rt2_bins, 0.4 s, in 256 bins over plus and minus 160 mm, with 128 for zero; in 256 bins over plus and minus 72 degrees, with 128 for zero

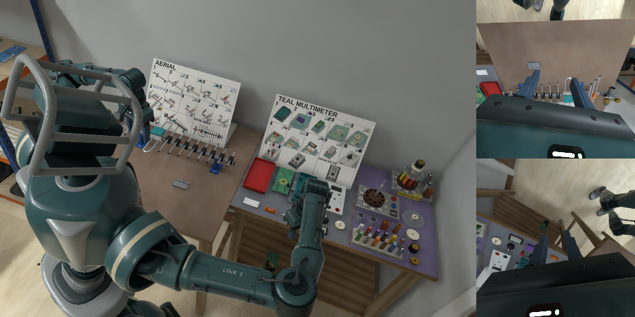R 461 -381 182, 0 0 -100, -92 39 0, 32. L 309 199 283, 0 0 -100, -15 99 0, 60. Base. Camera -141 -558 1056, 57 42 -71, 68 -73 11

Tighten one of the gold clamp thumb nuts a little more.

1 128 128 128 128 128 128 182 128 128 128 128 128 128 117 128 128 128
